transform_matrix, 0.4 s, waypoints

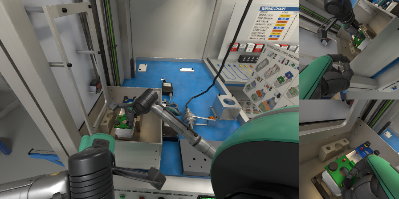R 490 -236 977, 4 16 -99, 97 -25 0, 8, tips 16 30 124, 15 63 125, 7 43 72, -10 40 64, -21 39 58. L 319 -62 1073, 26 25 -93, -83 55 -9, 0, tips 33 -78 95, 29 -110 121, 5 -40 64, -10 -37 59, -22 -38 54. Base. Head -36 36. Camera 83 -51 1437, 65 -47 -60, -58 -81 2
right matrix: 0.248 0.968 0.039 0.490 0.956 -0.251 0.155 -0.236 0.160 -0.001 -0.987 0.977; gripper: 0.008; thumb: 0.016 0.030 0.124; index: 0.015 0.063 0.125; middle: 0.007 0.043 0.072; ring: -0.010 0.040 0.064; little: -0.021 0.039 0.058
left matrix: -0.489 -0.832 0.262 0.319 -0.800 0.548 0.246 -0.062 -0.348 -0.089 -0.933 1.073; gripper: 0.000; thumb: 0.033 -0.078 0.095; index: 0.029 -0.110 0.121; middle: 0.005 -0.040 0.064; ring: -0.010 -0.037 0.059; little: -0.022 -0.038 0.054
base: 0.000 0.000 0.000
head: -0.621 0.620

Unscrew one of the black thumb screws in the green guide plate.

right matrix: -0.514 0.858 0.006 0.491 0.858 0.514 -0.008 -0.234 -0.010 0.001 -1.000 0.978; gripper: 0.000; thumb: 0.016 0.047 0.119; index: 0.017 0.049 0.120; middle: 0.007 0.043 0.067; ring: -0.010 0.040 0.059; little: -0.020 0.039 0.055
left matrix: -0.490 -0.831 0.262 0.319 -0.799 0.549 0.246 -0.063 -0.349 -0.089 -0.933 1.073; index: 0.029 -0.109 0.121; ring: -0.009 -0.038 0.060
